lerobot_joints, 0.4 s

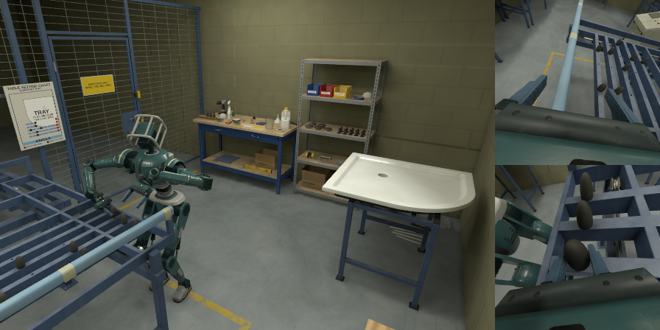R joints 63 71 -92 121 -55 44 -79, 309 -135 45, -14 80 -59, 99 16 -1, 39. L joints 103 77 -81 130 -119 66 55, 493 278 319, 85 -9 -52, -10 -99 1, 110. Torso joints 390. Base. Camera 1512 1528 1141, -82 -43 -37, -46 89 0
{"right_j1.pos": 63.1, "right_j2.pos": 71.3, "right_j3.pos": -92.1, "right_j4.pos": 120.9, "right_j5.pos": -55.0, "right_j6.pos": 44.2, "right_j7.pos": -79.1, "right_grip.pos": 35, "left_j1.pos": 103.0, "left_j2.pos": 76.6, "left_j3.pos": -81.0, "left_j4.pos": 130.1, "left_j5.pos": -118.6, "left_j6.pos": 66.1, "left_j7.pos": 54.5, "left_grip.pos": 100, "t1.pos": 389.8, "forward.pos": 0.0, "left.pos": 0.0, "turn_left.pos": 0.0}

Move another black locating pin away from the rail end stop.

{"right_j1.pos": 62.1, "right_j2.pos": 70.7, "right_j3.pos": -92.3, "right_j4.pos": 120.0, "right_j5.pos": -55.2, "right_j6.pos": 43.6, "right_j7.pos": -80.1, "right_grip.pos": 27, "left_j1.pos": 103.0, "left_j2.pos": 76.6, "left_j3.pos": -81.0, "left_j4.pos": 130.1, "left_j5.pos": -118.7, "left_j6.pos": 66.1, "left_j7.pos": 54.5, "left_grip.pos": 100, "t1.pos": 389.8, "forward.pos": 0.0, "left.pos": 0.2, "turn_left.pos": 0.0}
